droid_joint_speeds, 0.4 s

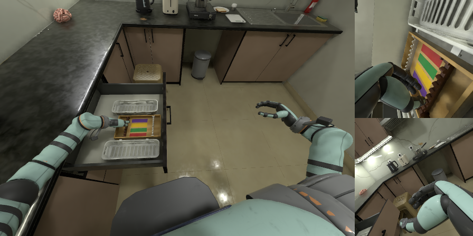R joints -16 26 53 119 122 -77 55, 338 -445 317, 49 84 -24, 85 -52 -8, 30, tips 13 18 104, 18 61 105, 3 61 106. L joints 44 36 -40 68 -104 55 62, 575 153 56, 48 -12 -87, 19 98 -3, 13, tips 13 -26 104, 18 -51 106, 4 -52 105. Torso joints 196. Base. Camera 162 -23 682, 50 -19 -84, -28 -96 5

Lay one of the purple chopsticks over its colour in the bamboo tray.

[0.31, 0.14, -0.17, 0.04, -0.19, -0.15, -0.47, 0.62, 0.000, 0.000, 0.000, 0.000, 0.000, 0.000, 0.000, 0.000, 0.000, 0.23, 0.55, -0.24, 0.95, -0.79, 0.52, 1.14, 0.74, 0.000, -0.003, 0.000, -0.003, -0.002, 0.000, 0.000, -0.002, 0.000, 0.000, 0.000, 0.000, 0.000]
